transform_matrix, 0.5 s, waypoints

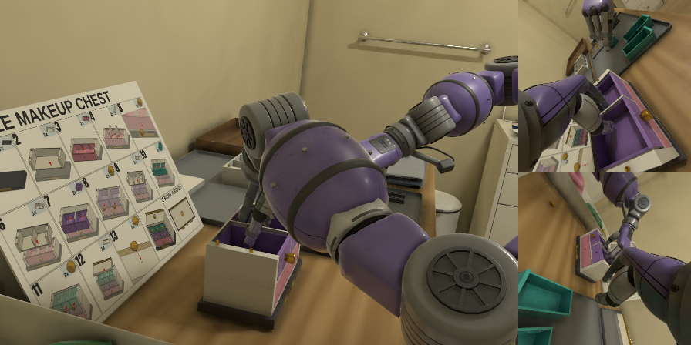R 502 -130 108, 56 6 -83, 36 88 31, 15, tips 15 25 125, 15 68 125, 6 43 74, -10 40 66. L 599 43 94, 25 1 -97, -4 100 0, 30, tips 15 -24 125, 21 -69 125, 4 -69 125, -13 -70 122. Base. Camera 419 728 426, 24 -92 -32, -95 -28 9
right matrix: -0.749 0.357 0.558 0.502 0.467 0.882 0.061 -0.130 -0.470 0.306 -0.828 0.108; gripper: 0.015; thumb: 0.015 0.025 0.125; index: 0.015 0.068 0.125; middle: 0.006 0.043 0.074; ring: -0.010 0.040 0.066
left matrix: -0.966 -0.041 0.254 0.599 -0.040 0.999 0.011 0.043 -0.254 0.001 -0.967 0.094; gripper: 0.030; thumb: 0.015 -0.024 0.125; index: 0.021 -0.069 0.125; middle: 0.004 -0.069 0.125; ring: -0.013 -0.070 0.122
base: 0.000 0.000 0.000

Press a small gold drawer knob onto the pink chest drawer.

right matrix: -0.619 0.731 0.286 0.511 0.784 0.595 0.175 -0.247 -0.042 0.333 -0.942 0.107
left matrix: -0.966 -0.041 0.254 0.599 -0.039 0.999 0.012 0.043 -0.254 0.002 -0.967 0.094; thumb: 0.015 -0.025 0.124
